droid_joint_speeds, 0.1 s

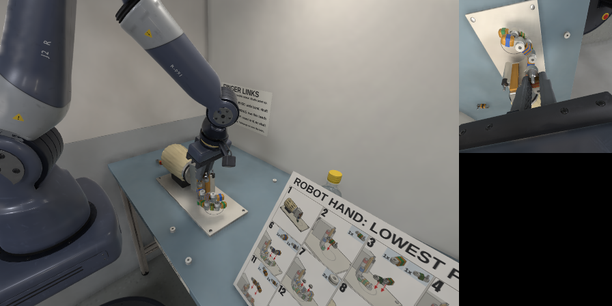R joints 20 33 106 23 52 48, 404 -51 171, -3 34 -94, -99 -11 -1, 15. Torso joints 577. Base. Camera 121 -472 500, 60 66 -46, 75 -66 3

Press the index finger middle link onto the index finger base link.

[0.00, 0.00, 0.00, 0.00, 0.00, 0.00, 1.00, 0.000, 0.000, 0.000, 0.00]
